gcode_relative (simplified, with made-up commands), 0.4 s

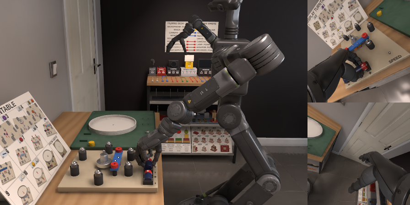R 304 -329 354, 0 0 -100, 100 0 0, 96, tips 15 -12 123, 21 106 124, 4 106 125, -13 107 122, -28 104 102. L 255 554 51, 0 0 -100, -97 -25 0, 19, tips 16 -31 124, 24 -65 125, 7 -64 125, -10 -43 56, -22 -42 51. Base. Camera 40 1368 524, 23 -93 -28, -97 -24 1

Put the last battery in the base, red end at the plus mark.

T1 G91 G1 X-0.1 Y-0.3 Z-0.1
T2 G91 G1 X-0.8 Y1.2 Z-1.1 A0.0 B0.0 C0.0 S6.0
T2 M100 (thumb) -2.3 18.1 6.0
T2 M100 (index) 1.2 -9.8 3.0
T2 M100 (middle) 1.2 -7.0 2.9
